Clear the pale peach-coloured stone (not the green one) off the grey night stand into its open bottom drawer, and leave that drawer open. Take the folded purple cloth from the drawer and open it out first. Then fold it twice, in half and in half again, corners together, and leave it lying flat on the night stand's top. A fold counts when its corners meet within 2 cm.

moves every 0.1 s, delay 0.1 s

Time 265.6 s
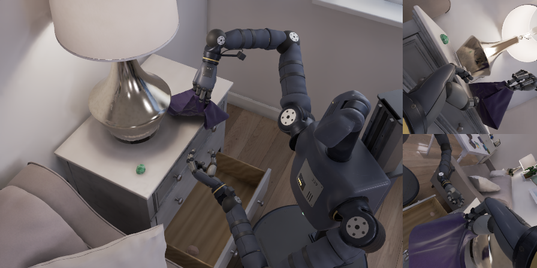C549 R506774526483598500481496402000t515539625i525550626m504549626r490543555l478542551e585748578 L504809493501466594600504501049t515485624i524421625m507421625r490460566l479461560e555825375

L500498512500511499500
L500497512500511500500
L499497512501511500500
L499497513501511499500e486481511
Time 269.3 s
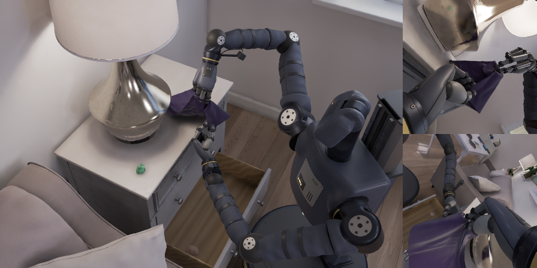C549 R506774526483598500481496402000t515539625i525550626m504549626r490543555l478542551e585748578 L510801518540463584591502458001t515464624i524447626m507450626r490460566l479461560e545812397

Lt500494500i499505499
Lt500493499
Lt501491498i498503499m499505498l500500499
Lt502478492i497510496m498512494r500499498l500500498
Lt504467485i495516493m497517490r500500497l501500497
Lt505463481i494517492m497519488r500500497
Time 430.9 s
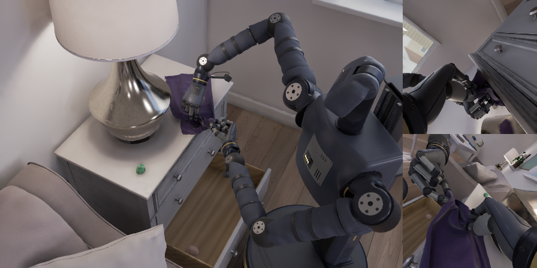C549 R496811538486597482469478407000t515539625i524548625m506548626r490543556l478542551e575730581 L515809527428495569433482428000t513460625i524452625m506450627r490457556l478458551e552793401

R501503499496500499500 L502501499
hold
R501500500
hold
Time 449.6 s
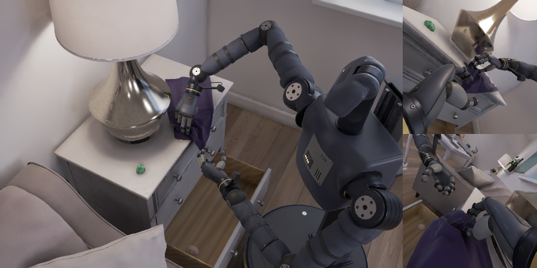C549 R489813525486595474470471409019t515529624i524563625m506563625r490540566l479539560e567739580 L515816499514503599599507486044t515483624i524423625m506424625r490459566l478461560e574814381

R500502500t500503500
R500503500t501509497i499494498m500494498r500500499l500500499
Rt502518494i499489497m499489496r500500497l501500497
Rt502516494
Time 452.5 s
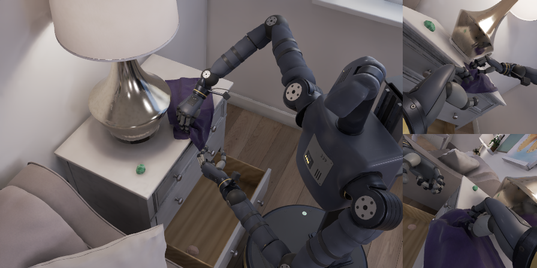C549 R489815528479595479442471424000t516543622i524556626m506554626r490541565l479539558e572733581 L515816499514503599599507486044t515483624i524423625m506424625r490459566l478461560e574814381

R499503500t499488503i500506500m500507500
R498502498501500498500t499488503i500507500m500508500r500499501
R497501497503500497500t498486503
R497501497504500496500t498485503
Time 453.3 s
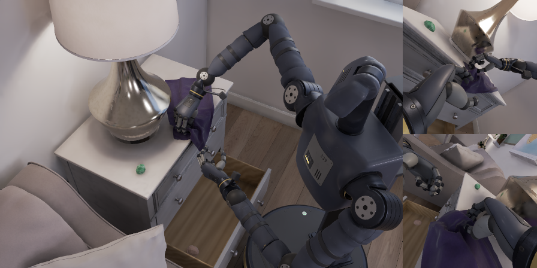C549 R487814526487598486440480422014t515534624i524563626m506563626r490540566l478539559e568730579 L515816499514503599599507486044t515483624i524423625m506424625r490459566l478461560e574814381

Rt499488502
hold
hold
Rt499489501i497507499m498493499
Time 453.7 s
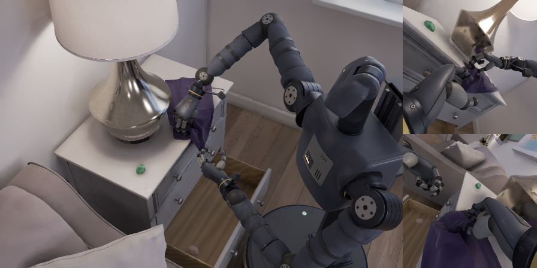C549 R487814525488598487440483422018t515530624i524563626m506563626r490540566l478539559e567730579 L515816499514503599599507486044t515483624i524423625m506424625r490459566l478461560e574814381

Ri497515502m498493500
Ri497514502
Ri500514501
Ri501514500
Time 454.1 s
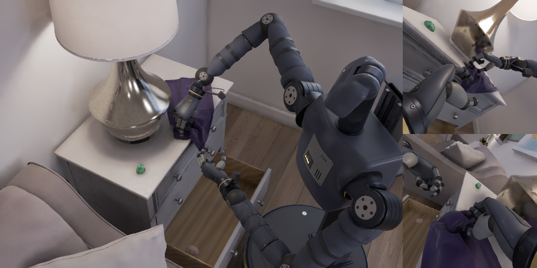C549 R487814525488598487440483422023t514529624i521578627m504556626r490540566l478539559e567730579 L515816499514503599599507486044t515483624i524423625m506424625r490459566l478461560e574814381

Ri501514499
Ri501514498
Ri501514497
Ri501514497
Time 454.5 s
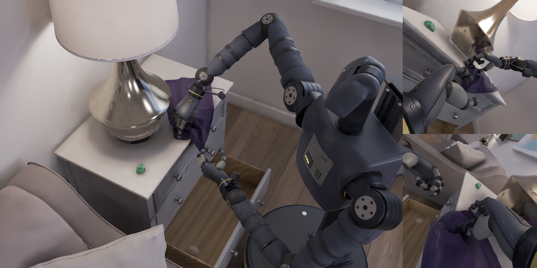C549 R487814526488598487440483422032t514529624i522596626m504556626r490540566l478539559e567730579 L515816499514503599599507486044t515483624i524423625m506424625r490459566l478461560e574814381

Ri501514496
Ri501514495
hold
Ri500507497
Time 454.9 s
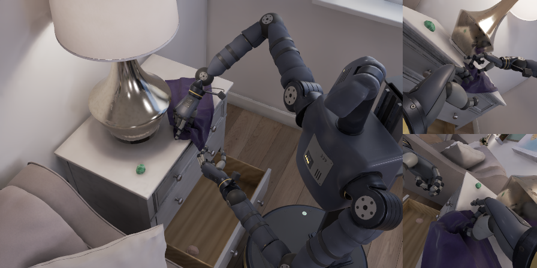C549 R487814526488598487440483422042t514529624i523614621m504556626r490540566l478539559e567730579 L515816499514503599599507486044t515483624i524423625m506424625r490459566l478461560e574814381

Ri501507496
hold
Ri501505497
Ri501505497
Ri500505497
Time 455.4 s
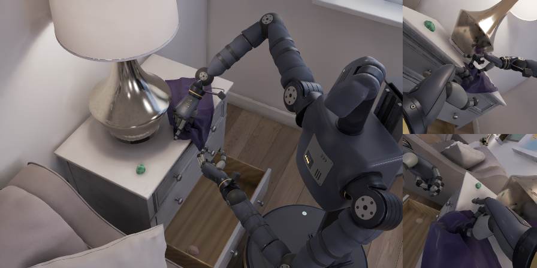C549 R487814525488598487440483422046t514528624i524621617m504556626r490540566l478539559e567730579 L515816499514503599599507486044t515483624i524423625m506424625r490459566l478461560e574814381

Ri500505497
Ri500505496
Ri501505496
Ri501506495
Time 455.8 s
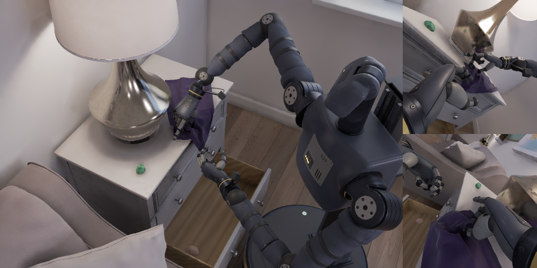C549 R487814525488598487440483422049t514528624i524627613m504556626r490540566l478539559e567730579 L515816499514503599599507486044t515483624i524423625m506424625r490459566l478461560e574814381

Ri501507494
Ri501507494
Ri500505495
hold
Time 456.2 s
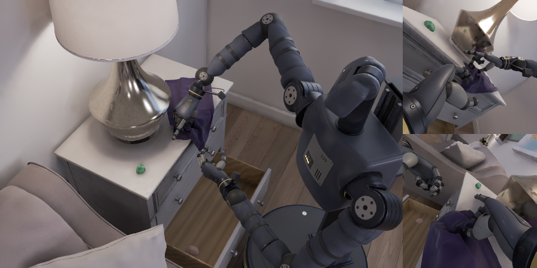C549 R487814525488598487440483422053t514528624i526636606m504556626r490540566l478539559e567730579 L515816499514503599599507486044t515483624i524423625m506424625r490459566l478461560e574814381

R500505501503499499500i500503497
R500506500507497499500
R501506499508496498500
R501506499508496498500i500501499
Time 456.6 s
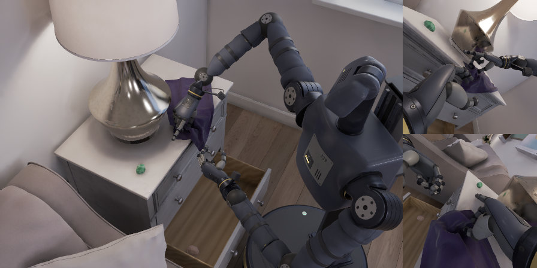C549 R487814525489599492441487420054t515528624i526639602m504556626r490540566l478539559e566729578 L515816499514503599599507486044t515483624i524423625m506424625r490459566l478461560e574814381

R501506499509496498500
R501506500509496499500
R501506500508497499500
R501505500507497498500
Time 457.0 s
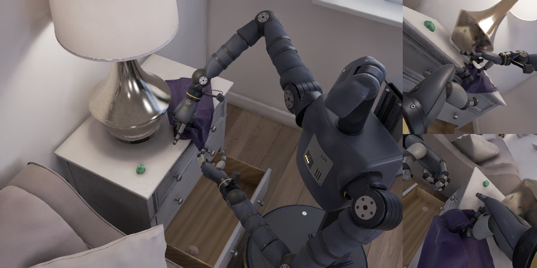C549 R488815525492600505446499416056t514528624i526640601m504556626r490540566l478539559e562725576 L515816499514503599599507486044t515483624i524423625m506424625r490459566l478461560e574814381

R501505500505498499500
hold
hold
R500505501
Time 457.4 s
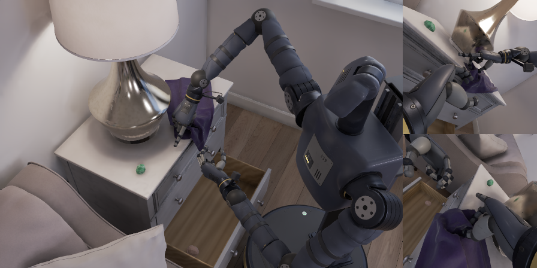C549 R488815525492599512448506415060t513523625i526640601m504555625r490540566l478539559e559722574 L515816499514503599599507486044t515483624i524423625m506424625r490459566l478461560e574814381

hold
hold
Rm500508501
R501505502m500507500
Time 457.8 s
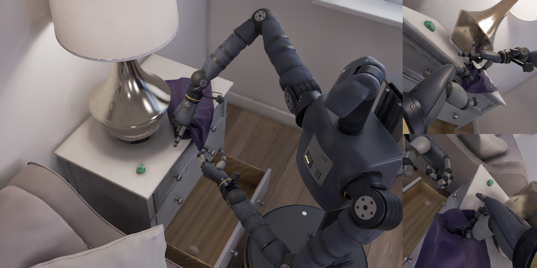C549 R487815525492599512448506415060t513523625i526640601m504555625r490540566l478539559e558722574 L515816499514503599599507486044t515483624i524423625m506424625r490459566l478461560e574814381

Rm500507500
Rm500509501
hold
hold
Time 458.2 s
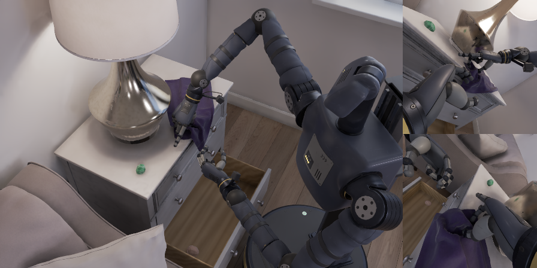C549 R488815525492599512448506415064t513523625i526640601m504563624r490540566l478539559e559722574 L515816499514503599599507486044t515483624i524423625m506424625r490459566l478461560e574814381

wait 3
R500505501500499499500
R500506501501499498500
R500506501501499498500
hold
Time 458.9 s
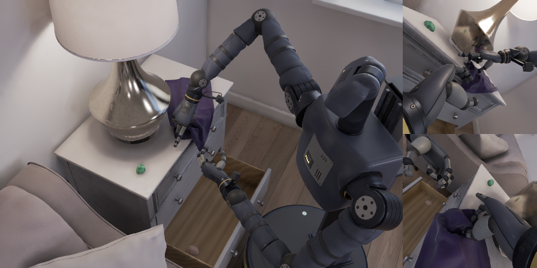C549 R488815525493599513448507415064t514523625i526640601m504564624r490540566l478539559e558722574 L515816499514503599599507486044t515483624i524423625m506424625r490459566l478461560e574814381

R501505501500500499500
R501506501
hold
hold
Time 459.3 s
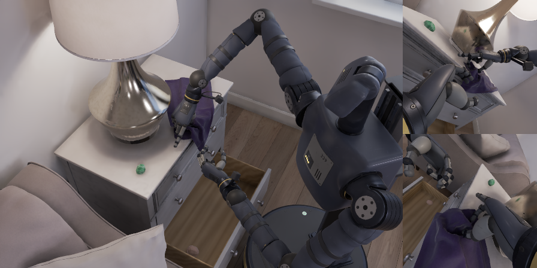C549 R487815525494599513449508415065t514522625i526640601m504563624r490540566l478539559e558722574 L515816499514503599599507486044t515483624i524423625m506424625r490459566l478461560e574814381

Rm500507502
Rm500510502
hold
Rm500511502
Rm500510502
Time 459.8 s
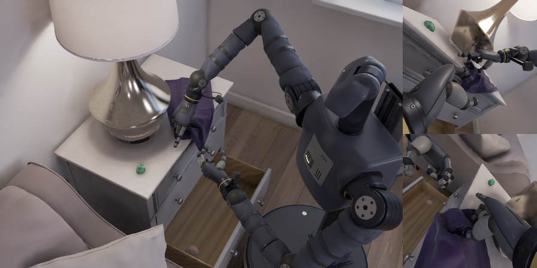C549 R487815525494599513449508415066t514522625i526640601m504567623r490540566l478539559e558722574 L515816499514503599599507486044t515483624i524423625m506424625r490459566l478461560e574814381

hold
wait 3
Rm500513502
Rm500514503
Rm500514503
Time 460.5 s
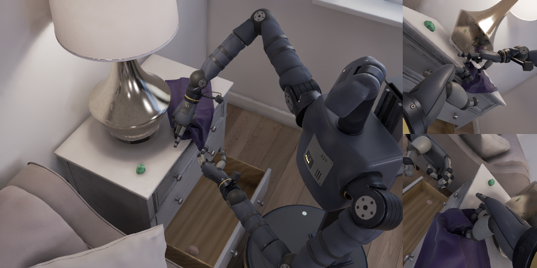C549 R488815525494599513449508415068t514522625i526640601m504571623r490540566l478539559e558722574 L515816499514503599599507486044t515483624i524423625m506424625r490459566l478461560e574814381

Rm500514503
hold
Rm500514502
hold
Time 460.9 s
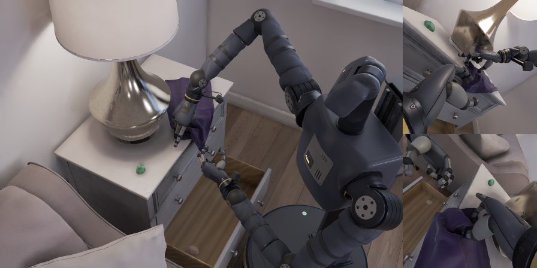C549 R488815525494599513449508415071t513521625i526640601m504575623r490540566l478539559e558723574 L515816499514503599599507486044t515483624i524423625m506424625r490459566l478461560e574814381

Rm500514502
hold
hold
Rm500514501
R501505501499500499500
